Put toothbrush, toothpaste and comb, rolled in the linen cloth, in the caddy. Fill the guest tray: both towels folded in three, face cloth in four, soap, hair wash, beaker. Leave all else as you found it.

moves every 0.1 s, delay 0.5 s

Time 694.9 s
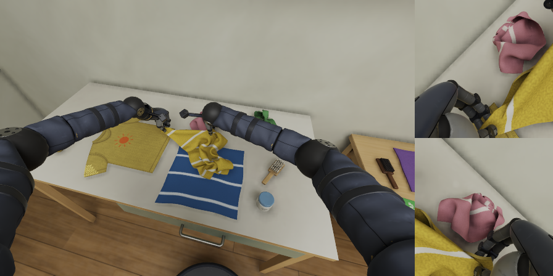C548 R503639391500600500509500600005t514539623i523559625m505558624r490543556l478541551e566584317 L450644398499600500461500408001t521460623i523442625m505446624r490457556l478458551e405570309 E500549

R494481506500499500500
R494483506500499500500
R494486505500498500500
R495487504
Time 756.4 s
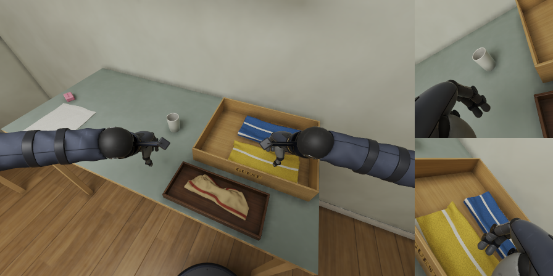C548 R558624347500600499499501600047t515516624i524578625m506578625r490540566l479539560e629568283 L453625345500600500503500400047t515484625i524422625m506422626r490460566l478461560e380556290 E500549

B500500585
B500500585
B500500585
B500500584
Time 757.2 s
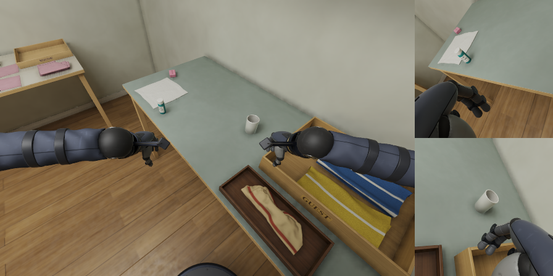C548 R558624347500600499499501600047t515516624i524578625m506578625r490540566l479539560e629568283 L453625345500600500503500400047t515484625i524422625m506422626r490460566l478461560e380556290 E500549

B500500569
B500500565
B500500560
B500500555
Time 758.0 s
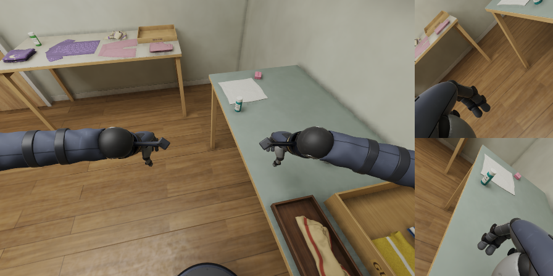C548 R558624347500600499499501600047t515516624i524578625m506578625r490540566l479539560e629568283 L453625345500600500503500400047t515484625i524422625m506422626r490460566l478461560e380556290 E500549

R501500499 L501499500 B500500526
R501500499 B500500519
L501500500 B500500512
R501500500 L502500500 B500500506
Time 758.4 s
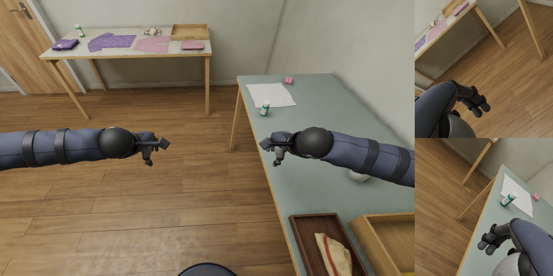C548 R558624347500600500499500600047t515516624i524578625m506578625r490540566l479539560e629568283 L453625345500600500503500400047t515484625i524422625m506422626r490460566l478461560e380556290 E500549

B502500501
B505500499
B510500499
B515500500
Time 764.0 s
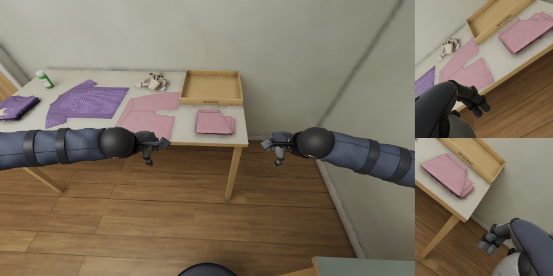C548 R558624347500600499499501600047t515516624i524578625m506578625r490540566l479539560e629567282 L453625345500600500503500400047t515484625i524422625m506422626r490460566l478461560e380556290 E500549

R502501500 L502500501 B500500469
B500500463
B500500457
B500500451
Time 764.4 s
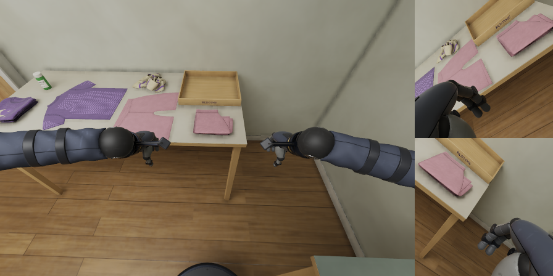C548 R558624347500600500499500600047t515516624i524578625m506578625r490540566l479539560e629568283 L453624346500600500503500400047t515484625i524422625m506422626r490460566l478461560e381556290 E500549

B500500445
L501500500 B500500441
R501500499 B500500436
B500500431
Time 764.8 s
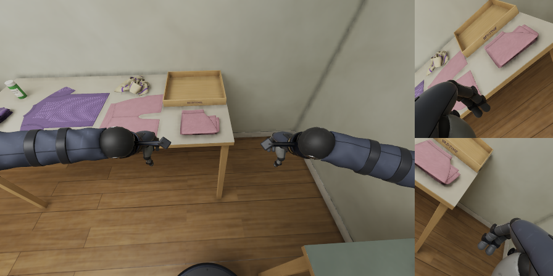C548 R559624347500600500499500600047t515516624i524578625m506578625r490540566l479539560e629567282 L453624346500600500503500400047t515484625i524422625m506422626r490460566l478461560e380556290 E500549

B500500427
B500500425
R500499500500501500500 B500500422
B500500419
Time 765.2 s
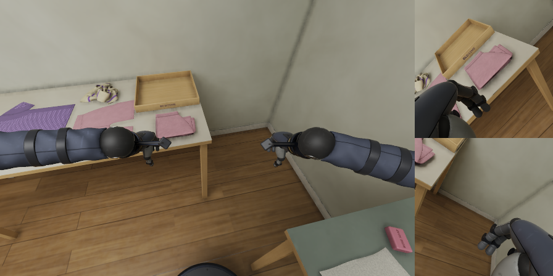C548 R559624347500600499499501600047t515516624i524578625m506578625r490540566l479539560e629567282 L454625346500600500503500400047t515484625i524422625m506422626r490460566l478461560e381556290 E500549

B500500417
R501500499 L501500500 B500500416
B500500415
B500500414
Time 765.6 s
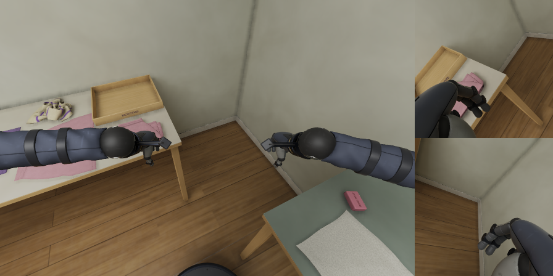C548 R559624346500600499499501600047t515516624i524578625m506578625r490540566l479539560e629567282 L454625346500600500503500400047t515484625i524422625m506422626r490460566l478461560e381556290 E500549

B500500415
B500500416
B500500418
B500500420
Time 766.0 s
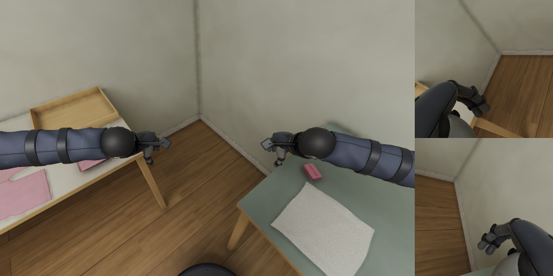C548 R559624346500600499499501600047t515516624i524578625m506578625r490540566l479539560e627567286 L454625346500600500503500400047t515484625i524422625m506422626r490460566l478461560e379556286 E500549

B500500423
B500500427
R499500500 B500500431
B500500434
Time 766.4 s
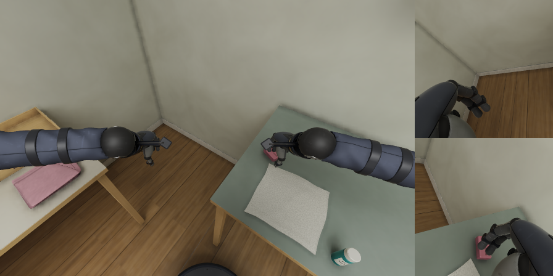C548 R559624346500600499499501600047t515516624i524578625m506578625r490540566l479539560e629567282 L454625346500600500503500400047t515484625i524422625m506422626r490460566l478461560e381556291 E500549

B500500439
L499499499 B500500444
B500500450
B500500455
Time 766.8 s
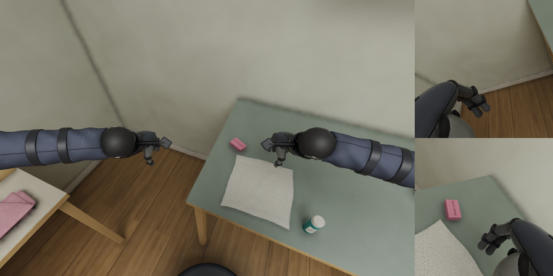C548 R559624346500600500499500600047t515516624i524578625m506578625r490540566l479539560e629567282 L454625346500600500503500400047t515484625i524422625m506422626r490460566l478461560e381556291 E500549

L499500500 B500500462
R499500500 B500500468
B500500475
R499500500500499500500 B500500481
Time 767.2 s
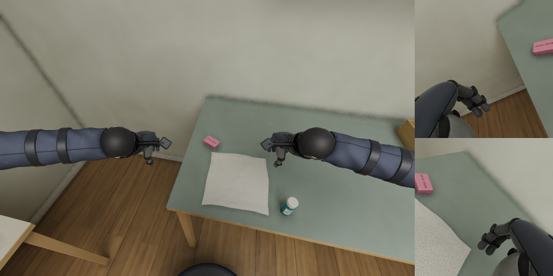C548 R559624346500600500499500600047t515516624i524578625m506578625r490540566l479539560e629567282 L453624346500600500503500400047t515484625i524422625m506422626r490460566l478461560e380556290 E500549

B500500488
R499499500 L498500499
hold
hold
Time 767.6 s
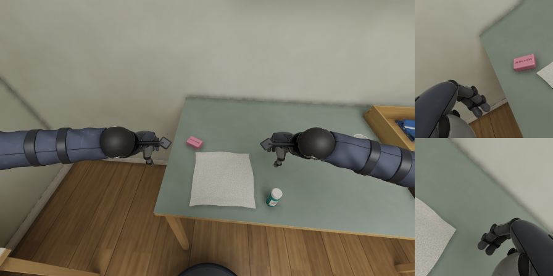C548 R559624347500600500499500600047t515516624i524578625m506578625r490540566l479539560e629568282 L453624346500600500503500400047t515484625i524422625m506422626r490460566l478461560e380556290 E500549

L500500500
hold
hold
R497502501 L505504500
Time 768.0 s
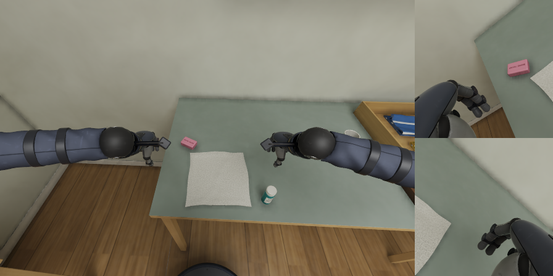C548 R558624347500600500499500600047t515516624i524578625m506578625r490540566l479539560e629568282 L453624346500600500503500400047t515484625i524422625m506422626r490460566l478461560e380556290 E500549

R494504501 L511508500
R491507502 L518514501500501500500
R488510503 L524518502
R485513504 L530523503500501500500
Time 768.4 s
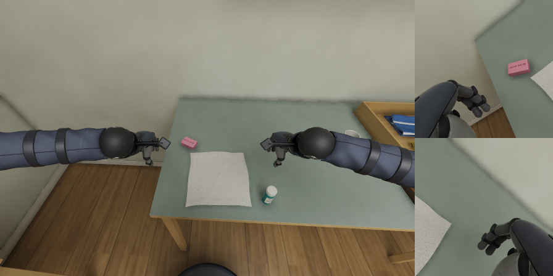C548 R558624347500600500499500600047t515516624i524578625m506578625r490540566l479539560e629568282 L453624346500600500503500400047t515484625i524422625m506422626r490460566l478461560e380556290 E500549

R483515504500499500500 L533525503500501500500e529516524
R483515503 L532525502500502500500
R485515501 L530524502
R486516501 L527522501500501500500
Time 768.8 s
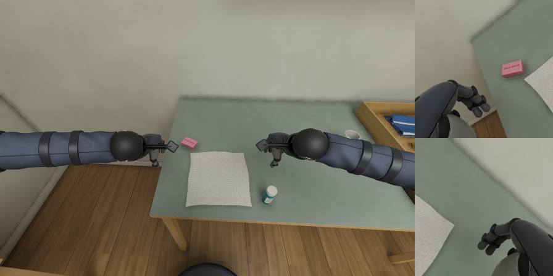C548 R555627347500600499498501600047t515516624i524578625m506578625r490540566l479539560e626570285 L460630346500600500502500400047t515484625i524422625m506422626r490460566l478461560e386560296 E500549

R487517501m500499500 L524520501500501500500
R490516502 L519518501501502500500
R491516502501499500500 L515517500e515509506
R493517501 L510515500500501500500
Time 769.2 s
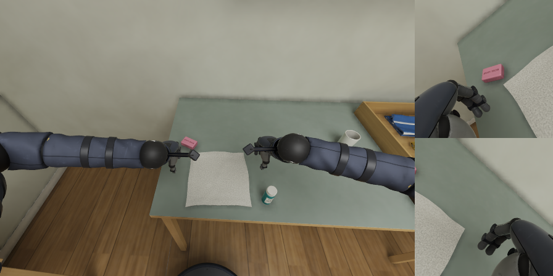C548 R547633349500600499498501600047t515516624i524578625m506578625r490540566l479539560e621575290 L474641347500600500500500400047t515484625i524422625m506422626r490460566l478461560e398567305 E500549

R495517500 L506513501
R496518499e495506502 L504512500
R496519499 L503512500
R497518500 L503510500
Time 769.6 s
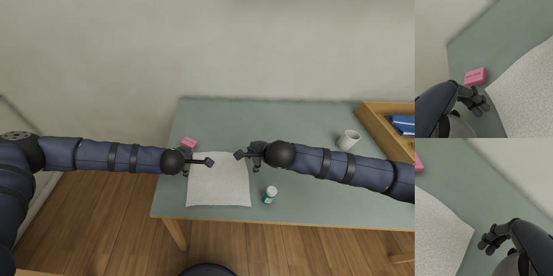C548 R543641349500600500497500600047t515516624i524578625m506577625r490540566l479539560e617580293 L483649348499600500498500400047t515484625i524422625m506422626r490460566l478461560e406573309 E500549

R497519499 L502508500
R498517499 L502506500
R499514499 L501505500
R500510500 L500503501
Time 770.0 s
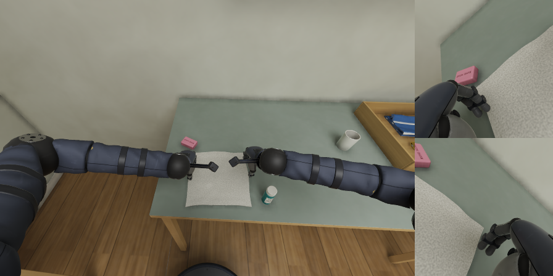C548 R541649349500600500497500600047t515516624i524578625m506577625r490540566l479539560e615583293 L485655348499600500497500400047t515484625i524422625m506422626r490460566l478461560e409576310 E500549

R499506500
R499503500
hold
L500500499
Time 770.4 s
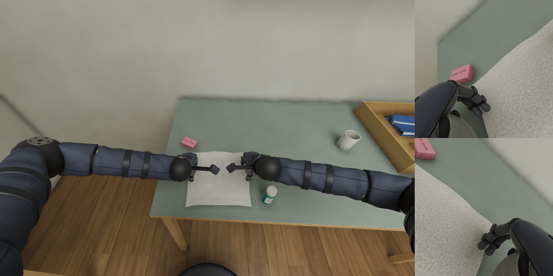C548 R540656349500600500497500600047t515516624i524578625m506577625r490540566l479539560e613587293 L486658349499600500497500400047t515484625i524422625m506422626r490460566l478461560e411578309 E500549

hold
hold
R500501500 L500501500
R500503500 L500503500
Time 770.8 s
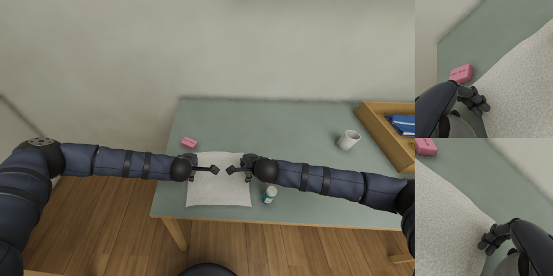C548 R540658349500600500497500600047t515516624i524578625m506577625r490540566l479539560e612588293 L486658349499600500497500400047t515484625i524422625m506422626r490460566l478461560e411579309 E500549

R500504500 L500505500
R500505500 L499506500
R499506500 L499507500
R499507500 L499507501
R500506500 L500507501
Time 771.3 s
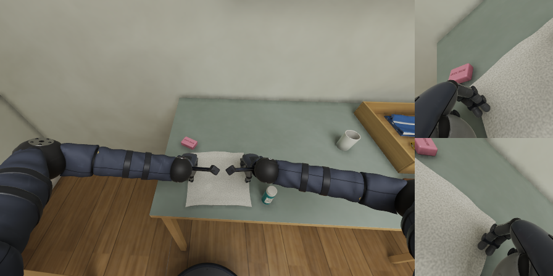C548 R540658349500600500497500600047t515516624i524578625m506577625r490540566l479539560e612588293 L486659349499600500497500400047t515484625i524422625m506422626r490460566l478461560e411579309 E500549

R500506500 L500506500
R500505500 L500505499
R500503499
R500502499 L500502500m500501500
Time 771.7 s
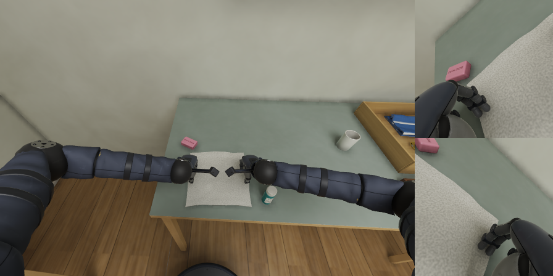C548 R539661349500600500497500600047t515516624i524578625m506577625r490540566l479539560e611590293 L485662349499600500497500400047t515484625i524422625m506422626r490460566l478461560e411581309 E500549

Rt501501500i500499500 Lt501500500i500501500m500501499
hold
hold
Rt501504500i500498500m500498500 Lt501496499i500502500m500502500
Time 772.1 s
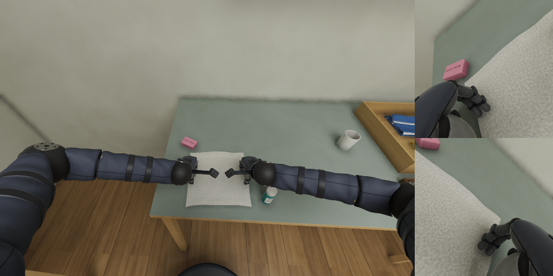C548 R539663349500600500497500600047t515516624i524578625m506577625r490540566l479539560e611591293 L485663349499600500497500400047t514484625i524422625m506422626r490460566l478461560e411582309 E500549

Rt501513499i499494500m500494499r500500498l500500498 Lt501487498i499506499m500505499r500500498l501500498
Rt502521496i499490498m500490497r500500497 Lt502480496i499509498m500509498r500500497
Rt501519496i499490499m500490498l501500497 Lt501482496i499509498m500509498l501500497
Ri500492499m500492499r500500497 Lt501486497i499508499m500508499r500500497l501500497
Rt499501500i500497500m500496500r500500497l501501497 Lt500497500m500504500r500500497
Rt499497501m500499500r500500498l500500499 Lt500501502i500502501m500502501r500500497l501500498
Rt499492503i500502501m500503501r500500501l500500501 Lt499504502r500500497l500500498
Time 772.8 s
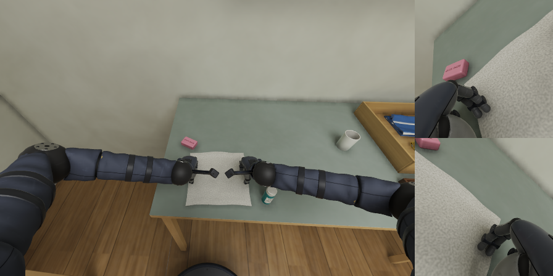C548 R539663349500600500497500600036t515523624i523574625m506574625r490540565l479539558e611591292 L486663349499600500497500400036t515477623i523426625m506426624r490460565l479461559e412582309 E500549

Rt499488503i501505501m500505502 Lt499504502m500500501l500500498
Rt499488503m500506502r500500502l500500502 Lt499504502m500500501r500499498l500499498
Rt499490502i501505501r500500502l500500502 Lt499504502i501500501l500499499
Rt500492501i500504501m500504501r500500502 Lt499504501r499499500l500499501
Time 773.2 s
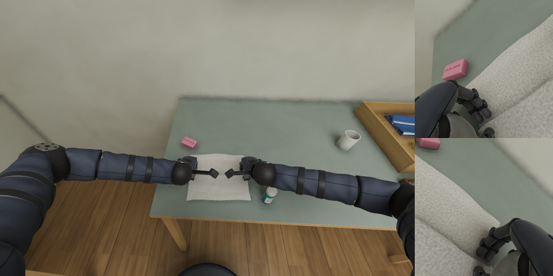C548 R539663349500600500497500600013t516537621i523565624m506565623r490540562l479539556e611591292 L485664349499600500497500400013t516462621i523434624m506434623r490460562l479461556e412582308 E500549

Rt500496501i500501501m500501501r500500502l500500502 Lr499500501
Lt500506501i500499500m500498501r500500503l500500503
Rt500504500i500499500m500499500 Lt500507501i500497500m500497501r500501504l500500503
Rt500511498i500496499m500496499r500501498l501500499 Lt500507501i500496500m500496501l500500503
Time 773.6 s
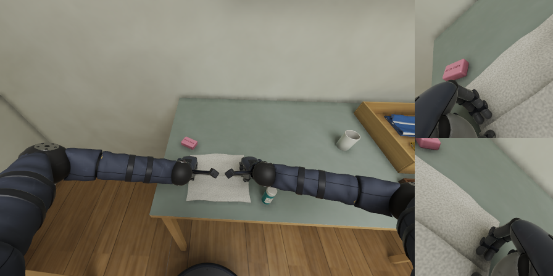C548 R539663349500600500497500600028t515527624i524569625m506569625r490540563l479539557e611591292 L485663349499600500497500400016t516466623i523435624m506435624r490459559l479460553e412582309 E500549

Rt501513497i499494498m500495498r500500497l501500497 Lt499507501r500500502l500500502
Rt500508498i500496499m500496499r500500497 L499502500t499506501i500497501m500497501r500500502l500500502
Rt501508498i499495499m500496499r500500497l501500497 Lt499503501i500500501m500500501r500500502
Rt500507498m500496499r500500497 Lt500497500m500501500r500500502l501501502
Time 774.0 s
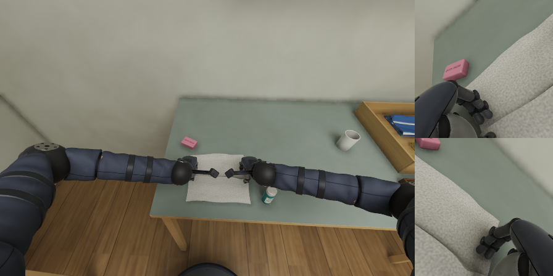C548 R539663349500600500497500600033t515523625i524570626m506570625r490540565l478539559e611591293 L485663349499600500497500400019t516469624i523435625m506434625r490459561l478460555e412582309 E500549

Rt500506499r500500497l501501498 Lt500491498i500503499m500504499r500500499l501501499
Rt500502500m500499500r500500497l500500498 Lt501488497i500505498m500505498r500500497l501500498
Rt500505499i500496500m500497500l500500498 Lt501486496i499507498m500507498
Rr500501498l500500498 Lt501487496i499506498m500507498r500500497l501500498
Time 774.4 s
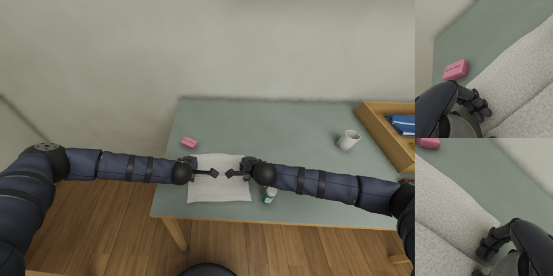C548 R539663349500600500497500600017t516534622i523566624m506566624r490540563l479539557e611591292 L485663349499600500497500400027t515474624i523431625m506432625r490460564l478460558e411582309 E500549

Rt501512495i500493498m500493498 L500501500t501484494i499508498m500508497r500500497l500500498
Rt501514495i499493498m499492498l500501499 Lt501486495i499508498m499507498l500500498
Rt502516494i499492498m499492497r499501499l500501499 Lt501487495i499508498m499506497r500500497l500500498
Rm499493498 Lt501487495i499508498m499507498l500499498
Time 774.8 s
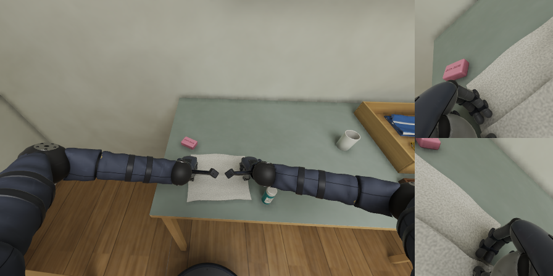C548 R539663349500600500497500600011t516538622i523563624m506564623r490540560l479540554e611591292 L485663349500600500497500400018t515467623i523434625m506435624r490460564l479460558e411582309 E500549

Rt502517493i499492497m500492497r500501499l500501499 Lt501486495i499509498m500507498r500499497l500499498
Ri499492497m500491497r500501499 Lm500507498l500499498
Rt502518493i499491497 Lt501485494i499510497m500508497l500499498
Rr500502499 Li499511497m500509497r500499499
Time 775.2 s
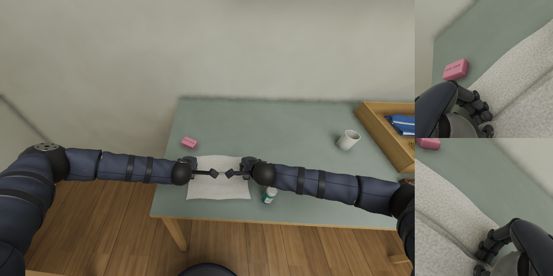C548 R539663349500600500497500600005t516540622i523559624m506560623r490541558l479540552e611591292 L485664349499600500497500400003t517458621i523439624m506441623r490460560l479460555e411582309 E500549

Lt501484493
Ri499490497m500490496 Lr500498499
Rt502518492 Lt501482493i498511496m499509496
Lr499499499
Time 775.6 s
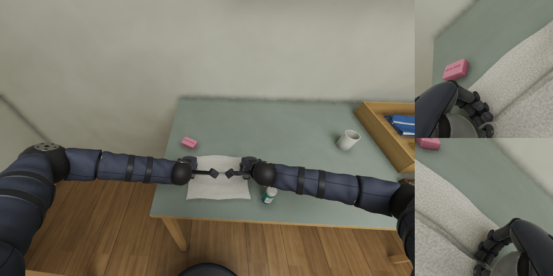C548 R539663349500600500497500600004t516540622i523559624m506560624r490542556l478542551e611591293 L485663349500600500497500400001t516457621i523440624m506443623r490459557l478459552e411582309 E500549

Rt501519492m499490496
Lt502482492i499512496m500510496
hold
R500501500i498490497 L500501500e501497502
R500499500t501520492 L500499500t501481492i498512496m499510495
R501495500m499490496 L501495500
R501490500i498489496m499489495e503492502 L500490500
R501486500t501521491 L500485501t502480491m500510495
R501483500 L501481501i497512496
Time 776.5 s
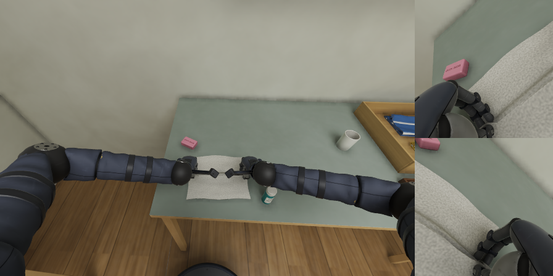C548 R539663349500600500497500600004t517540622i524558624m507559624r490543556l478542551e611591293 L485663349500600500497500400000t517457622i524441625m506444624r490457556l478458551e412581309 E500549

R501481499 L501480500
R500480500 L500480500
R500480500 L500481500i498512495
R501481499 L501481500m498510495e498489503
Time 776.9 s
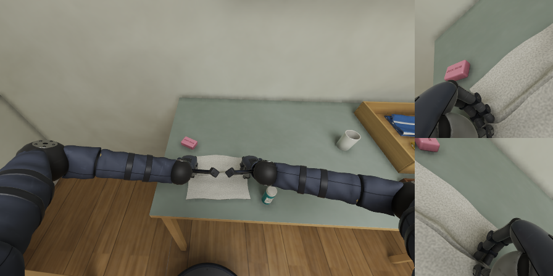C548 R540660349500600500497500600004t516540623i524558625m506559624r490543556l478542551e612588293 L485660349499600500497500400000t516457623i524442625m506445624r490457556l478458551e411579309 E500549

R502481499 L502481500e500488504
R502481499 L503481500e500488504
R504481499 L504480499
R504481498 L505480499
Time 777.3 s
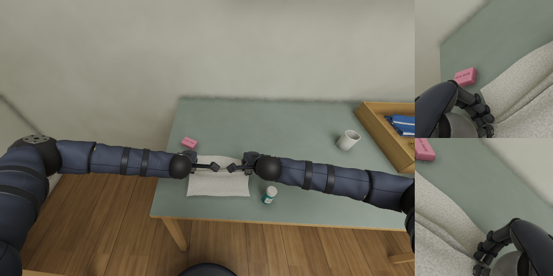C548 R540652349500600500497500600004t516540623i524558625m506559624r490543556l478542551e614585293 L486652349499600500497500400000t516457623i523442625m507445624r490457556l478458551e409575310 E500549

R505481498e506487500 L505480500
R506482498 L505482500
R506483499 L505483501
R505485500 L505486501
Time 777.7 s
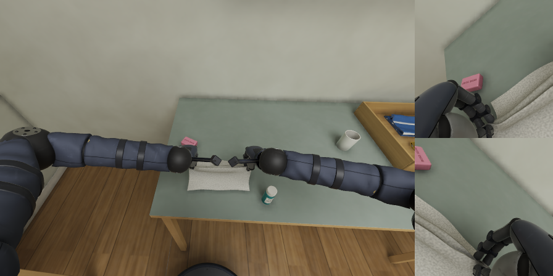C548 R541643348500600500497500600004t516540623i524558625m506559624r490543556l478542551e616581293 L487643349499600500497500400000t516457623i524443625m505445624r490457556l478458551e409570311 E500549

R504488500 L504489500
R502491499 L502492500
R501494500 L501495500
hold
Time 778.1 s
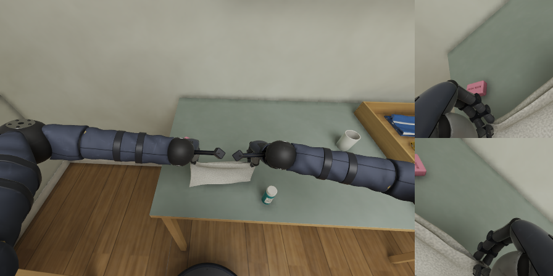C548 R543635348500600500497500600004t516540623i524558625m506559624r490543556l478542551e619577292 L489635349499600500497500400000t516457623i524443625m505445624r490457556l478458551e410567313 E500549

hold
hold
L500500500
hold
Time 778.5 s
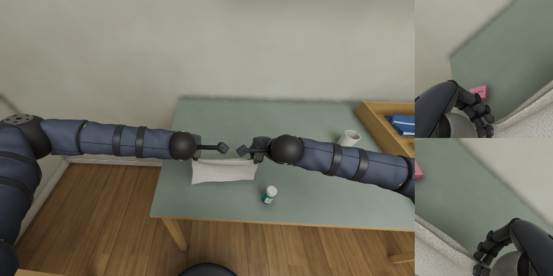C548 R544630348500600500497500600004t516540623i524558625m506559624r490543556l478542551e620575292 L490631349499600500497500400000t516457623i524443625m505445624r490457556l478458551e410565313 E500549

R500500499
hold
hold
hold
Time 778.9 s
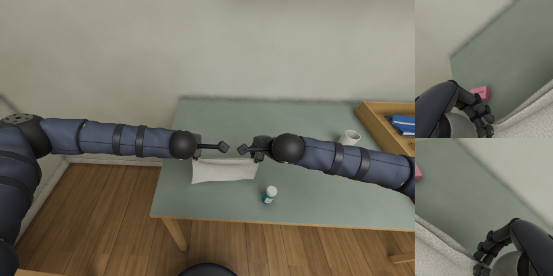C548 R545630348500600500497500600004t516540623i524558625m506559624r490543556l478542551e620575292 L490631349499600500497500400000t516457623i524443625m505445624r490457556l478458551e410565313 E500549

hold
hold
hold
hold
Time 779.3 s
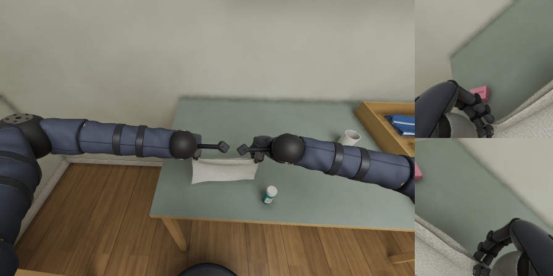C548 R545630348500600500497500600004t516540623i524558625m506559624r490543556l478542551e620575292 L491631349499600500497500400000t516457623i524443625m505445624r490457556l478458551e410565313 E500549

hold
hold
hold
hold
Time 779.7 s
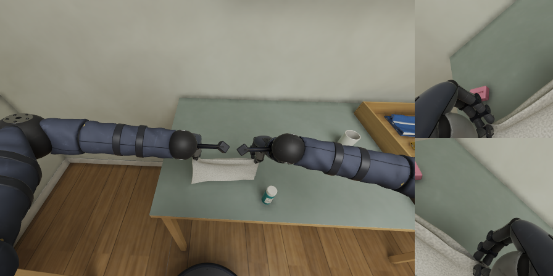C548 R545630348500600500497500600004t516540623i524558625m506559624r490543556l478542551e620575292 L491631349499600500497500400000t516457623i524443625m505445624r490457556l478458551e410565313 E500549

hold
hold
hold
hold
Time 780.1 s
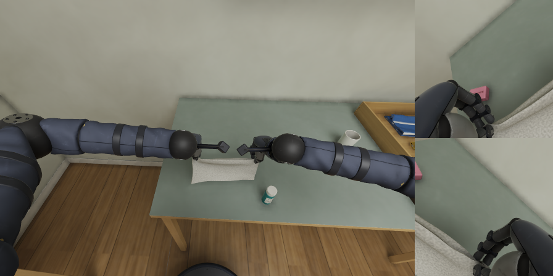C548 R545630348500600500497500600004t516540623i524558625m506559624r490543556l478542551e620575292 L491631349499600500497500400000t516457623i524443625m505445624r490457556l478458551e410565313 E500549

hold
hold
R501502500 L500502501
R501505501 L501504502
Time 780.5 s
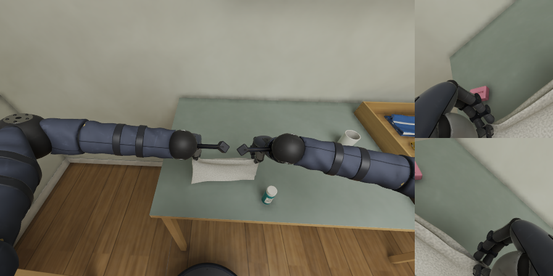C548 R545630348500600500497500600004t516540623i524558625m506559624r490543556l478542551e620575292 L491631349499600500497500400000t516457623i524443625m505445624r490457556l478458551e410565313 E500549

R502508502 L502508502e505500502
R503510503 L503510504e506502502
R505511506 L504510507
R505510508 L505510508
R505507512 L504508512
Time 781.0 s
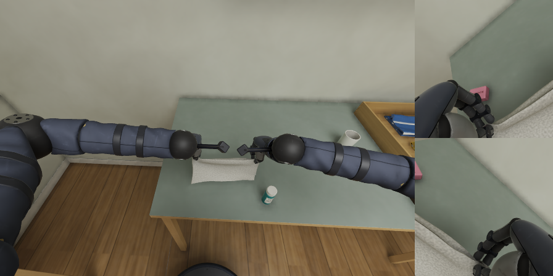C548 R545631348500600500497500600004t516540623i524558625m506559624r490543556l478542551e620575292 L491631350499600500497500400000t516457623i524443625m505445624r490457556l478458551e411566314 E500549

R504505515 L504506515
R503505517 L505505516
R503505518 L504505516
R503506517499500500500 L503506515499500500500
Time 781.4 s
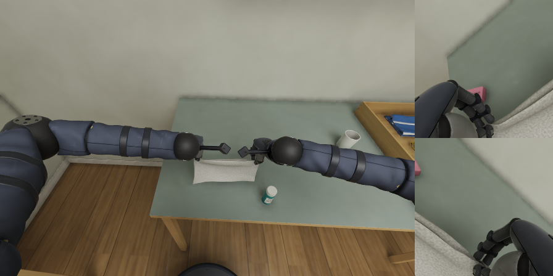C548 R547636350500600500497500600004t516540623i524558625m506559624r490543556l478542551e620576291 L492636352499600500497500400000t516457623i524443625m505445624r490457556l478458551e413567314 E500549

R503508516498500500500 L501508515
R502509514498500500500 L501509515499500500500e507501502
R502509514498500500500 L501510514498500500500e508499503
R502510513498500500500 L502510514497500500500e508502502
